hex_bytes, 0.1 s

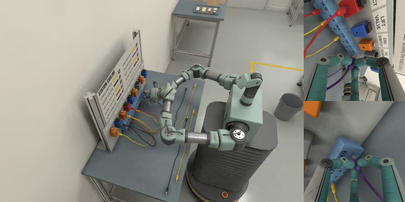R -105 1239 1151, -81 56 18, 55 83 -12, 10, tips 0 -7 130, 14 8 132, -13 7 132. L -71 1091 1012, -62 63 46, -65 -75 14, 10, tips 0 9 132, 14 -7 132, -13 -6 132. Base. Camera 1299, -3 75 67, 100 3 0

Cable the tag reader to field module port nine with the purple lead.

8068057F287582481AFFF8007CA81E87983685A78C82E853800800800800800800FFF800800800800800800800800800800800800
